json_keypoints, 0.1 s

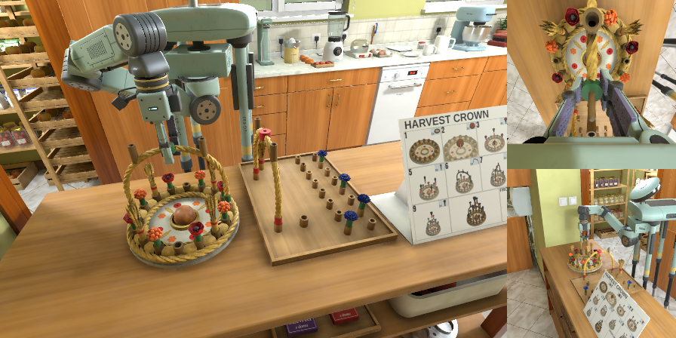R 612 0 223, 0 1 -100, -99 -16 0, 27. Base. Camera 1153 221 522, -84 -4 -54, -3 100 -4
{"arm": {"points": [612.6, -0.9, 343.3, 635.0, 3.5, 223.2, 589.0, -3.9, 223.4]}, "base": [0.0, 0.0, 0.000]}

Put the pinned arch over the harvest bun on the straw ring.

{"arm": {"points": [613.2, -0.6, 334.6, 631.1, 3.4, 214.4, 593.3, -2.8, 214.7]}, "base": [0.0, 0.1, 0.000]}
